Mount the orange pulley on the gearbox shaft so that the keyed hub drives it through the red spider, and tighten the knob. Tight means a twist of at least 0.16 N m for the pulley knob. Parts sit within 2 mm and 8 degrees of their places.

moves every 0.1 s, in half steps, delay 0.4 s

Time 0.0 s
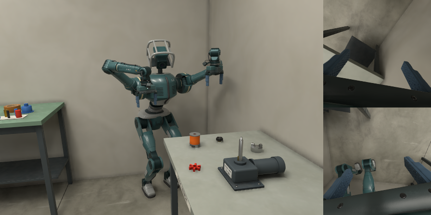C514 R470588610500600500413500450110e406527648 L585564652500600500586500551110e601542717

hold
R500496500 L500496500
R500486500e500486500 L500486500e500486500
R500472500e500470500 L500472500e501472502
R500460500e500460500 L500460500e500460500
R500452500e501458502 L500452500e497456500
R500452500e501458502 L500452500e497456500
R500456500e500460500 L500456500e500458500
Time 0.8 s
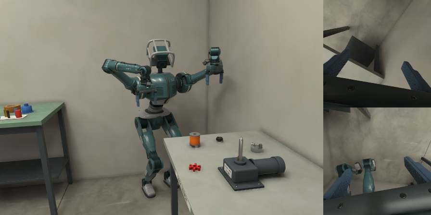C514 R470585610500600500413500450110e406524648 L585561652500600500586500551110e601539717

R500458500e500458500 L500456500e500458500
R500458500e500458500 L500458500e500458500
R500458500e500458500 L500460500e500460500
R500460500e500460500 L500460500e500460500
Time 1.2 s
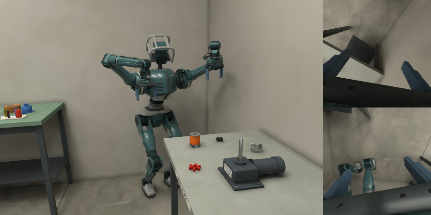C514 R470575610500600500414500450110e406515648 L585550652500600500586500551110e600530717

R500462500e500460500 L500462500e500460500
R500462500e500460500 L500462500e500460500
R500460500e500460500 L500460500e500460500
R500462500e500460500 L500460500e500460500
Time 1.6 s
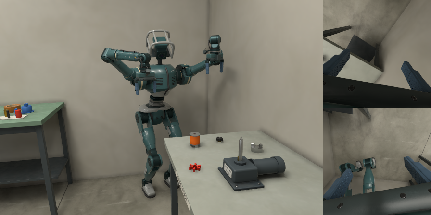C514 R470565610500600500414500450110e406506648 L585541652500600500586500551110e600521717

R500464500e499460498 L500464500e503462500
R500472500e498462497 L500474500e505466504
R500486500e499478498 L500486500
hold
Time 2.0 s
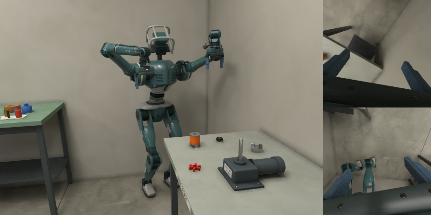C514 R470557610500600500413500450110e406497648 L585533652500600500586500551110e600512717

hold
hold
L500498500
hold
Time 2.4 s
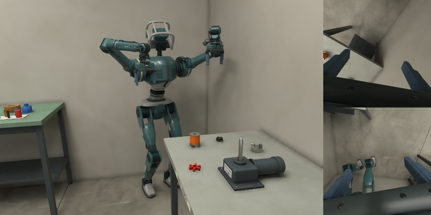C514 R470554610500600500413500450110e406492648 L585529652500600500586500551110e601507717

hold
B501498500
B502495500
B503493500
B504491500
B505489500
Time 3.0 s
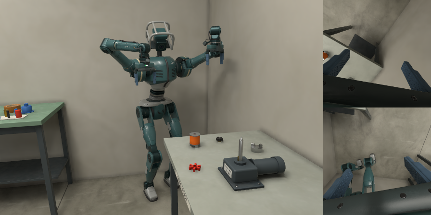C514 R470553610500600500414500450110e406492648 L585529652500600500586500551110e601507717

B506487500
B507486500
B507483500
B508481500
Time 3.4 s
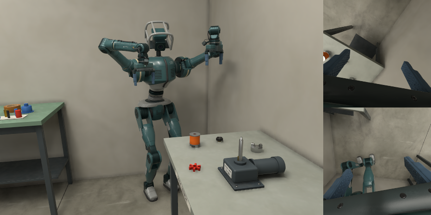C514 R468553607500600500414500450110e403492644 L583529648500600500586500551110e598507714

B509479500
B511478500
B511476501
B512474501
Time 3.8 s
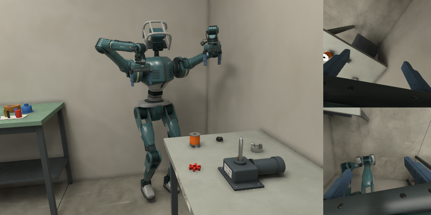C514 R463553600500600500414500450110e399492638 L578529642500600500586500551110e594507707

B512472500
B513471500
B514469500
B515468500
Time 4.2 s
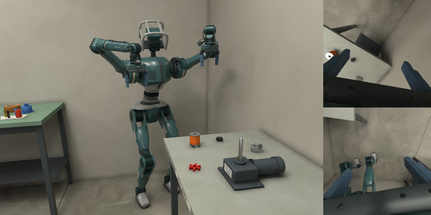C514 R457553591500600500414500450110e392492629 L572529633500600500586500551110e587507698

B515467500
B515465500
B516464500
B517463501
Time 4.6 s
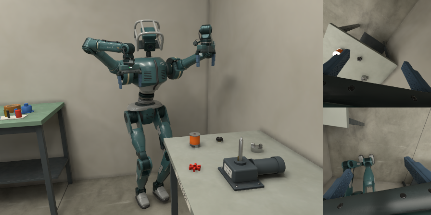C514 R448553579500600500414500450110e384492617 L563529621500600500586500551110e579507686

B517463501
B517462500
B517461500
B518460500
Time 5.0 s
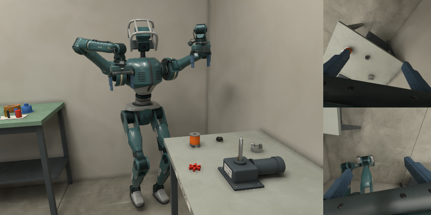C514 R438553565500600500414500450110e374492603 L553529607500600500586500551110e569507672

B518460500
B518460500
B518460501
B519459501
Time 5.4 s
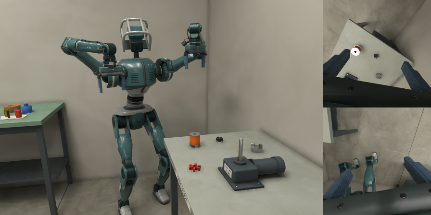C514 R428553550500600500414500450110e363492588 L543529592500600500586500551110e558507657

B519459500
B518459500
B518460500
B518460500
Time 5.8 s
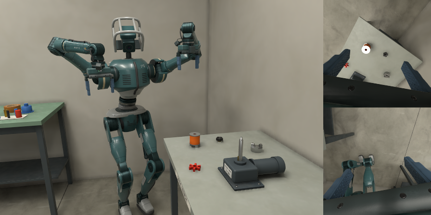C514 R417553534500600500414500449110e352492572 L532529576500600500586500551110e547507642

B518461500
B517461501
B517462501
B517463500
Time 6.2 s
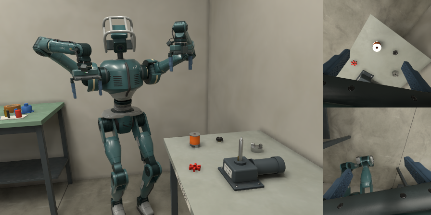C514 R406553518500600500414500449110e341492556 L521529561500600500586500551110e536507626

B516464500
B516464500
B515465500
B515467500
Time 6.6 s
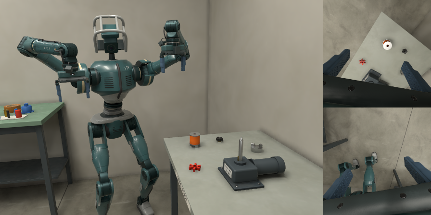C514 R395553503500600500414500449110e331492541 L510529546500600500586500551110e526507611

B514469500
B514470500
B513471501
B512473501
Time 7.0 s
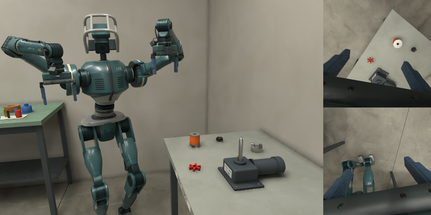C514 R386553490500600500414500449110e321492528 L500529532500600500586500551110e516507598

B511474500
B511476500
B510478500
B509480500
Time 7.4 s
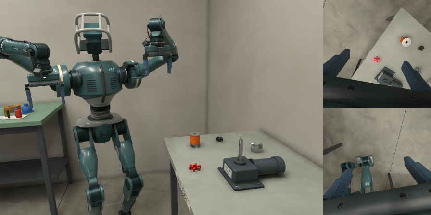C514 R378553478500600500414500449110e313492516 L493529521500600500586500551110e508507587

B508482500
B508484500
B507486500
B506487500
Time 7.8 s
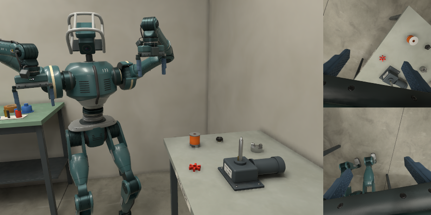C514 R372553470500600500414500449110e307492507 L486529512500600500586500551110e502507578

B504489500
B503492500
B502495500
B502497500
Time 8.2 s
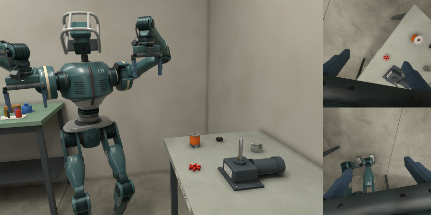C514 R368553464500600500414500449110e303492501 L483529506500600500586500551110e498507572

hold
B503498503
B506495507
B512492512
